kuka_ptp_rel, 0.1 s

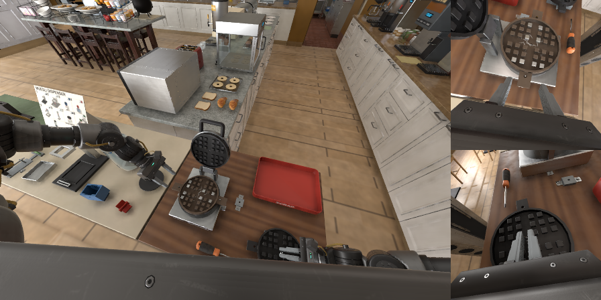R joints 32 68 -113 123 7 -7 -161, 191 -217 907, 13 74 -67, 99 -17 0, 10. L joints 88 53 -125 103 -36 20 -146, 435 278 999, -14 -54 -83, -97 25 0, 56. Torso joints 922. Base. Camera 126 4 1611, 62 4 -78, 6 -100 0

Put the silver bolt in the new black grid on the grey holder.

R: GRIP(0.0)
